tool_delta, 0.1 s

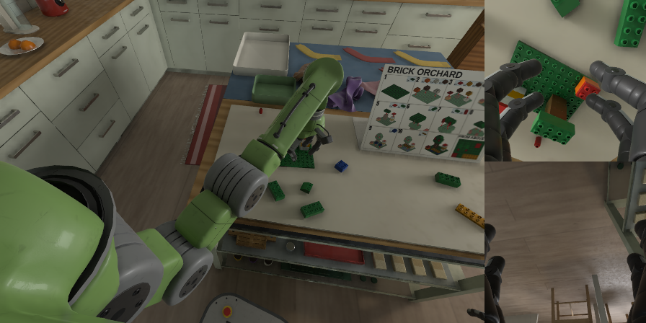R 592 687 -35, 20 98 -6, 28 0 96, 126, tips 18 -74 147, 18 74 147, -18 74 147, -18 -74 147. L 180 525 452, 1 100 1, -92 1 -40, 44, tips 19 30 147, 18 -30 147, -18 -30 147, -18 30 147. Base. Head 24 52. Camera 1511, 0 79 61, 100 0 0

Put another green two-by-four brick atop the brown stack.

R500500500i500500500m500500500r500500500 L532505510499501537499t500500501i500500500m500500500r500500500 B500500500 E501500
